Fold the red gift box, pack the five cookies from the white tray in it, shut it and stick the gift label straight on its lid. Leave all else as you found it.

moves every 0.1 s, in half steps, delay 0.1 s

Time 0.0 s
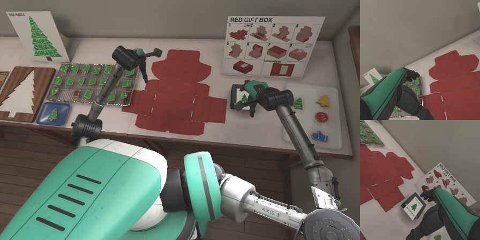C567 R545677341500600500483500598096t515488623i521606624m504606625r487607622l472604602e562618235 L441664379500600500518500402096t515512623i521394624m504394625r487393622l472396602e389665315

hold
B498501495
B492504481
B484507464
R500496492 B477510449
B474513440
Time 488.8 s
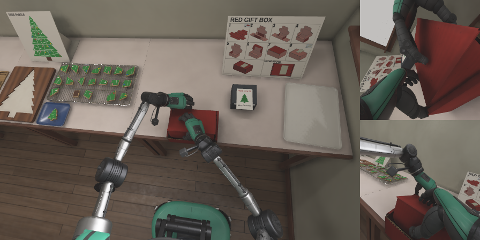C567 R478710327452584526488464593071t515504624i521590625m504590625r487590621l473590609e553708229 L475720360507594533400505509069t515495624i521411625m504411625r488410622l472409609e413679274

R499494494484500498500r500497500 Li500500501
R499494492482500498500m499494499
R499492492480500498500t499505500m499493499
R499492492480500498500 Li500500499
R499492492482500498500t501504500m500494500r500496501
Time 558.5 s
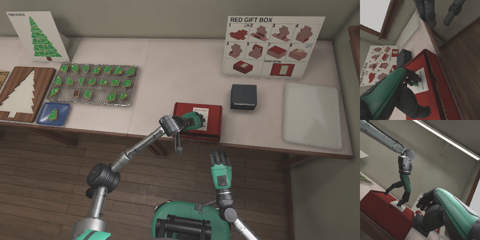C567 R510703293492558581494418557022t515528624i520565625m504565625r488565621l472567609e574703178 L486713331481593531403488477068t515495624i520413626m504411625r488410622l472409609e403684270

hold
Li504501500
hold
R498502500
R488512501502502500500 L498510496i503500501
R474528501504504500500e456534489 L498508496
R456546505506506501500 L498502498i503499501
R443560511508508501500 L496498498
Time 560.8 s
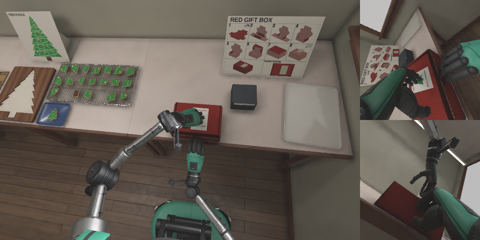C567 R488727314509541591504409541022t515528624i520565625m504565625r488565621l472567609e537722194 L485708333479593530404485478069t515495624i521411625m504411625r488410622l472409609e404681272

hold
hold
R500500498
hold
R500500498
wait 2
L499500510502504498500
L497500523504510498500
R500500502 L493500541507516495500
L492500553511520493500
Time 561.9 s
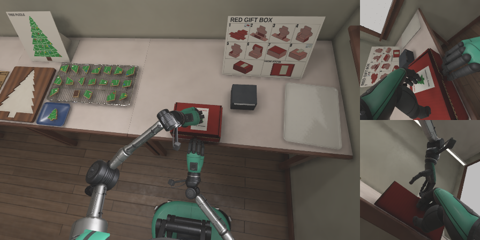C567 R488727314509541591504409541022t515528624i520565625m504565625r488565621l472567609e537722194 L485708336482593533402487482069t515495624i521411625m504411625r488410622l472409609e404680272

R500498504 L493502557511522491500
L495502559511524491500
R500500502 L495502559513524490500
R502500502 L495502561513522492500
L499504563509518493500
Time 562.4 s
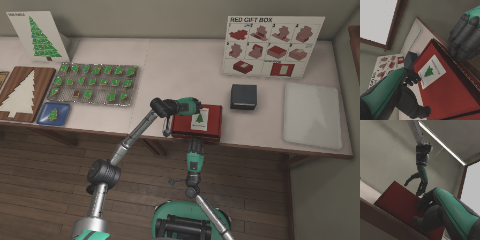C567 R488727314509541591504409541022t515528624i520565625m504565625r488565621l472567609e537722195 L484708352497590544400496502069t515495624i521411625m504411625r488410622l472409609e407679274

L504504564507514495500
R500500502 L507510562
R500500504 L509516555
L507530539
R500498502i501500500 L503542522
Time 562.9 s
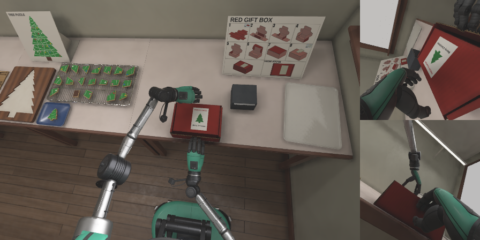C567 R488727315509541591504409541022t515528624i520565625m504565625r488565621l472567609e537722195 L485711368504588548401499510069t515495624i521411625m504411625r488410622l472409609e423670277

R500498502 L501540512
L503532506
R500500502 L500518502
Rm500501500
R500500500
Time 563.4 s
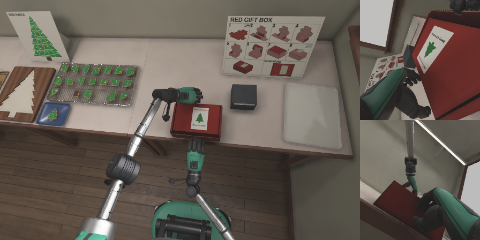C567 R489727315509541591504409541022t515528624i521565625m504565625r488565621l472567609e537722195 L486719370503588548401498510069t515495624i521411625m504411625r488410622l472409609e428669276

L500500500
hold
hold
hold
L500498496
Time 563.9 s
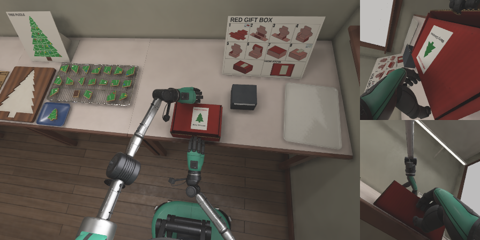C567 R489727315509541591504409541022t515528624i521565625m504565625r488565621l472567609e537722195 L486720370503588548401498510069t515495624i521411625m504411625r488410622l472409609e428669276

L497498494
L497498492
L499498490
L499498490
L499500490
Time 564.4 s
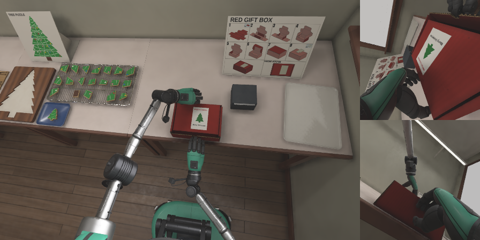C567 R489727315509541591504409541022t515528624i521565625m504565625r488565621l472567609e537722195 L485719368503588548400498510069t515495624i521411625m504411625r488410622l472409609e424673276

L499500492
L499500492
L501500490
Ri499501500m499501501 L501500488
L499500490i502500501
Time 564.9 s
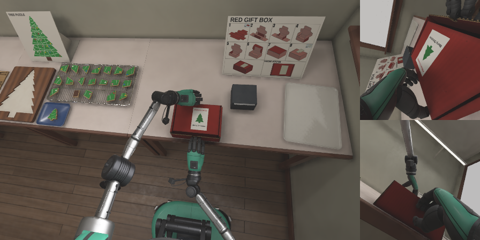C567 R488727315509541591504409541022t515528624i521564625m504565625r488565621l472567609e537722195 L485719366503587548400498509069t515495624i520411625m504411625r488410622l472409609e421675275

L499500490
Ri500501501
Ri500502501m500502501 Li503500500
Li503500500
hold
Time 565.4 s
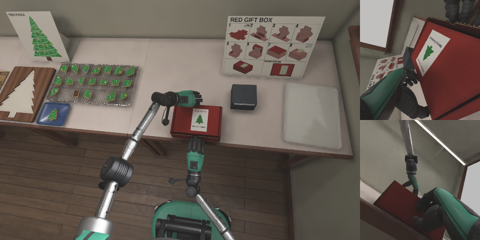C567 R488727315509541591504409541022t515528624i520565625m504565625r488565621l472567609e537722195 L485719366503588548400499509069t515495624i521411626m504411625r488410622l472409609e419676275

Ri501502501
hold
Rm501502501 L499502494
L499502492
Ri500503500 L497502492i502500499
L499502492
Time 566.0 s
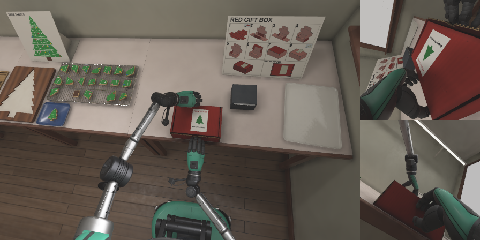C567 R489727315509541591504409541022t515528624i521565626m504565626r488565621l472567609e537722195 L485719365503588548400499509069t515495624i521411626m504411625r488410622l472409609e418677275

Rm500502500 L499502492
L499502492i503500500
hold
L502502496
hold
